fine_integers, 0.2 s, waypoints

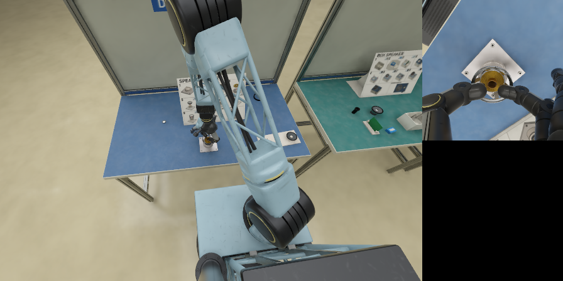R 542 142 73, -2 -2 -100, 76 65 -3, 17, tips 0 -22 158, 30 106 171, 0 18 161, -30 106 170. Base. Camera 9 195 916, 52 -7 -85, -13 -99 0
54250,14175,7304,-13112,-28392,434,1681,0,-2174,15801,3034,10574,17071,0,1837,16054,-3034,10622,17018,0,0,0

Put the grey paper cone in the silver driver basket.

54238,13289,9289,-13116,-28392,426,3338,0,-3074,15801,3034,11974,16071,0,2837,15954,-3034,11922,16118,9,1,1
